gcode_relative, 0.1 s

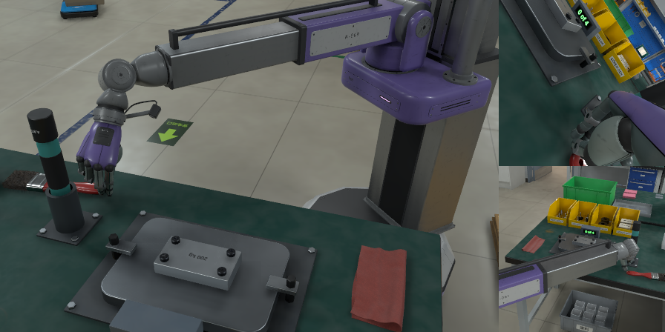R 910 130 823, 17 -9 -98, 48 88 0, 0, tips 15 44 122, 23 54 121, 7 52 123, -8 30 73, -17 31 64. Camera 1022 979 1425, -39 -73 -56, -89 46 1

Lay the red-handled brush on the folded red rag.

G91 G1 X0.2 Y-1.8 Z7.6 A-0.1 B-0.2 C-0.5 S0.0
M100 (thumb) 0.0 -8.9 1.5
M100 (index) 0.6 7.1 1.0
M100 (middle) 0.2 7.6 1.2
M100 (ring) 0.1 0.5 1.2
M100 (little) -0.8 0.4 1.7
